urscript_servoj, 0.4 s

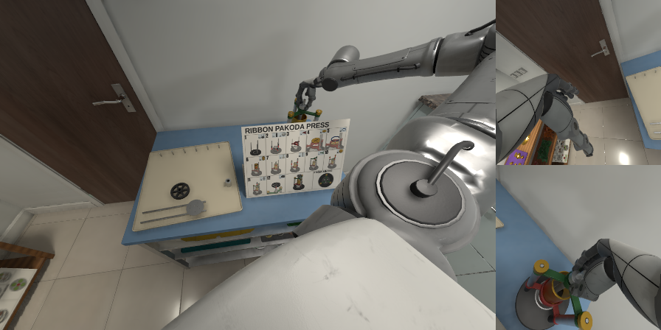R joints 94 109 -118 107 78 -30 35, 539 -652 230, -1 -1 -100, 98 -17 -1, 25, tips 15 30 134, 26 72 136, 7 72 135, -11 44 71. L joints 62 69 -19 124 75 -106 57, 583 312 465, 0 0 -100, -100 0 0, 104, tips 9 10 133, 25 -112 135, 7 -113 135, -11 -113 131. Torso joints 748. Base. Head -35 50. Camera 117 -46 641, 52 -36 -77, -57 -82 0
servoj([1.6433, 1.9008, -2.0640, 1.8604, 1.3664, -0.5284, 0.6059]) # right
rq_move(193) # right
set_thumb([0.015, 0.030, 0.134]) # right
set_index([0.026, 0.072, 0.136]) # right
set_middle([0.007, 0.072, 0.135]) # right
set_ring([-0.011, 0.044, 0.071]) # right
servoj([1.0792, 1.2089, -0.3299, 2.1659, 1.3109, -1.8538, 0.9912]) # left
rq_move(0) # left
set_thumb([0.009, 0.010, 0.133]) # left
set_index([0.025, -0.112, 0.135]) # left
set_middle([0.007, -0.113, 0.135]) # left
set_ring([-0.011, -0.113, 0.131]) # left
set_torso([0.748])
set_base([0.000, 0.000, 0.0000])
set_head([-0.6108, 0.8795])

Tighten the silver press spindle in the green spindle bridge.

servoj([1.6299, 1.8375, -1.9655, 1.6142, 2.2167, -0.6444, -0.5639]) # right
rq_move(236) # right
set_thumb([0.015, 0.040, 0.132]) # right
set_index([0.025, 0.062, 0.134]) # right
set_middle([0.007, 0.066, 0.134]) # right
set_ring([-0.011, 0.044, 0.068]) # right
servoj([1.0791, 1.2101, -0.3286, 2.1676, 1.3120, -1.8546, 0.9921]) # left
set_base([0.000, 0.000, -0.0002])
set_head([-0.6095, 0.8790])
